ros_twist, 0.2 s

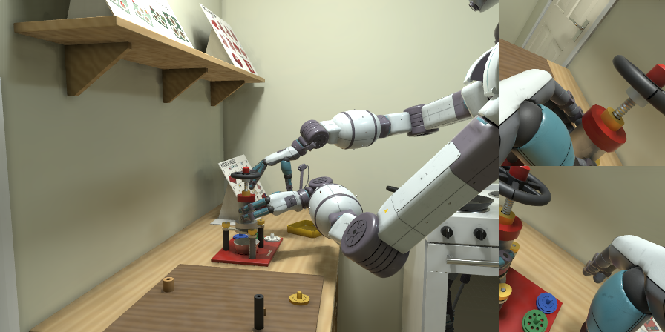R 756 -314 196, 17 4 -98, 96 22 18, 119, tips 21 -14 152, 30 130 154, 6 130 154. L 772 -130 154, 94 -4 -34, -4 -100 0, 42, tips 20 -25 153, 30 -87 155, 6 -88 155. Base. Camera 282 1089 457, 37 -92 -12, -93 -37 -1

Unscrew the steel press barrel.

right_twist: {linear: {x: 0.000, y: 0.000, z: 0.000}, angular: {x: 0.00, y: 0.00, z: 0.00}}
right_gripper: {position: 0.119}
right_thumb: {thumb_x: 0.000, thumb_y: 0.000, thumb_z: 0.000}
right_index: {index_x: 0.000, index_y: 0.000, index_z: 0.000}
right_middle: {middle_x: 0.000, middle_y: 0.000, middle_z: 0.000}
left_twist: {linear: {x: 0.000, y: 0.002, z: -0.001}, angular: {x: 0.00, y: 0.00, z: 0.00}}
left_gripper: {position: 0.041}
left_thumb: {thumb_x: -0.021, thumb_y: 0.089, thumb_z: 0.018}
left_index: {index_x: -0.004, index_y: -0.061, index_z: 0.015}
left_middle: {middle_x: -0.005, middle_y: -0.036, middle_z: 0.010}
cmd_vel: {linear: {x: 0.000, y: 0.000}, angular: {z: 0.00}}
